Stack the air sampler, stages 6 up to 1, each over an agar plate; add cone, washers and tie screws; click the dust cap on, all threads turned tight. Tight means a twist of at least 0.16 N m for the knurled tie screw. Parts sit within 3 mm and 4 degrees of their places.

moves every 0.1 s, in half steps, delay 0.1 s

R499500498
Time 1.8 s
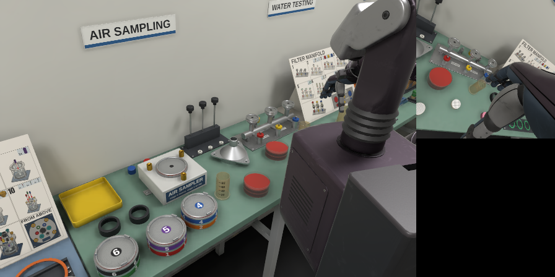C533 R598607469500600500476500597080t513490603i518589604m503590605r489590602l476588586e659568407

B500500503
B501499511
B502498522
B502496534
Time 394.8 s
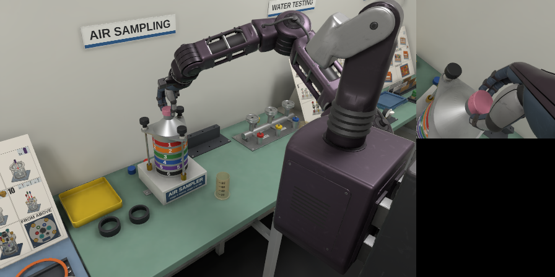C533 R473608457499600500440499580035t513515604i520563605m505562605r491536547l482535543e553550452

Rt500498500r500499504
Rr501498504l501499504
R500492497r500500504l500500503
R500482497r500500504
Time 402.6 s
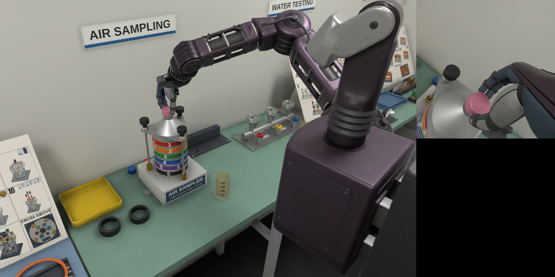C533 R473606457500600500440500580033t512515604i520562606m505561606r492534553l482533548e553550451

Rt500493500
Rt500496500i500505499m500505499r500500502
Rl500500501
R500492497
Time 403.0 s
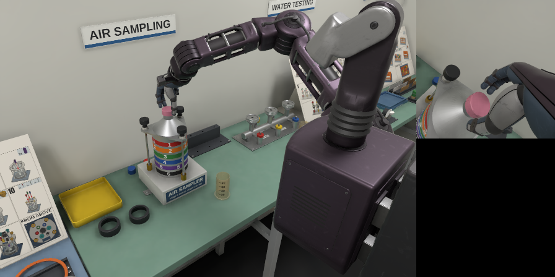C533 R473606457500600500440500580050t512508605i520571606m505571606r492534554l482533549e553550451

R500478497e505486493
R502464496e508480491
R503456492e509480489
R507458486e511482491
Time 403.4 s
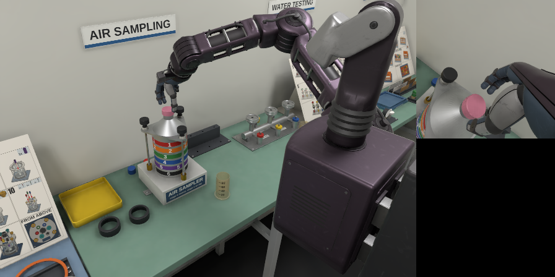C533 R473603457500600500440500580050t512508605i520570605m505571605r492534555l482533549e554548450

R514462480e515480493
R521468469e519472489
R527470458e524460479
R537472447e529454475
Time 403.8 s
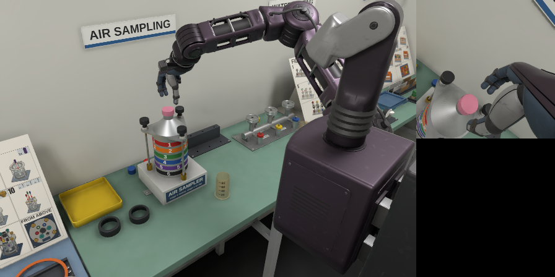C533 R475595454500600500440500580050t512508605i520570605m505571605r492534555l482533549e556544448

R544472438e533454474
R544476438e534454468
R537482447e528460468
R524488464e519474479
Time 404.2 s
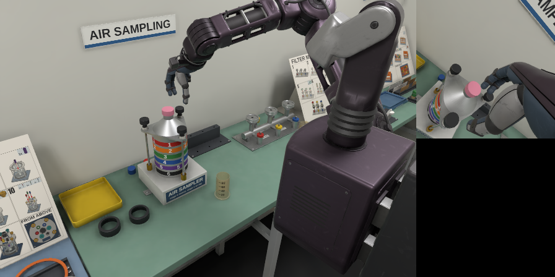C533 R483590443500600501440499580050t512508605i520570605m505571605r492534555l482533549e562535443

R510494481e509488492
hold
R499500498
hold
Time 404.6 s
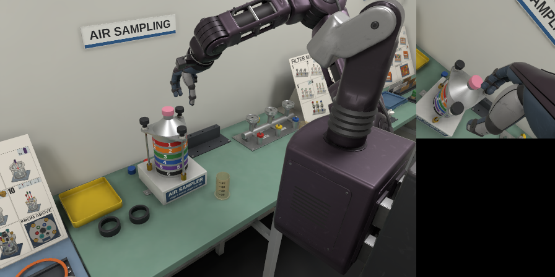C533 R487589439500600500441500580050t512508605i520570605m505571605r492534555l482533549e565531440

hold
hold
R497498497
hold
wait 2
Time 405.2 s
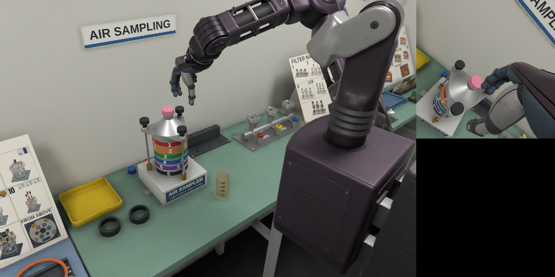C533 R486588439500600500440500580050t512508605i520570605m505571605r492534555l482533549e564531440

hold
hold
hold
hold
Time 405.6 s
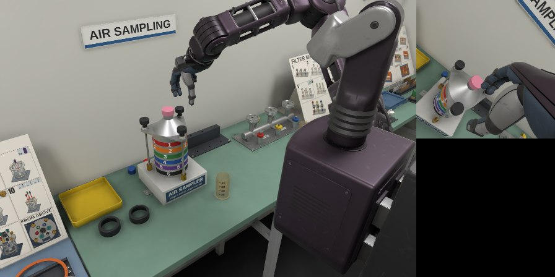C533 R486589439500600500440500580050t512508605i520570605m505571605r492534555l482533549e564531440

hold
hold
